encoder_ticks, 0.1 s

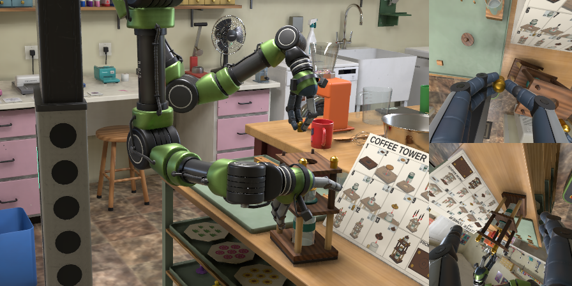R joints 71 -6 104 82 -88 133, 379 -442 225, 57 54 -62, -81 22 -55, 126, tips 0 -75 146, 12 74 147, -12 74 147. L joints -26 23 102 30 -96 140, 533 -62 301, 0 1 -100, 22 -98 -1, 7, tips 0 13 144, 12 -11 146, -12 -11 146. Torso joints 710. Base. Camera -198 -1606 725, 28 92 -27, 96 -29 2
2854,1981,3234,2986,1050,3559,126,0,-75,146,12,74,147,-12,74,147,1750,2312,3203,2390,952,3639,7,0,13,144,12,-11,146,-12,-11,146,710,0,0,2048

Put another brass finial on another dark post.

2854,1981,3234,2986,1050,3559,126,0,-75,146,12,74,147,-12,74,147,1685,2353,3143,2370,990,3666,0,0,3,140,12,-2,143,-12,-1,142,710,0,0,2048
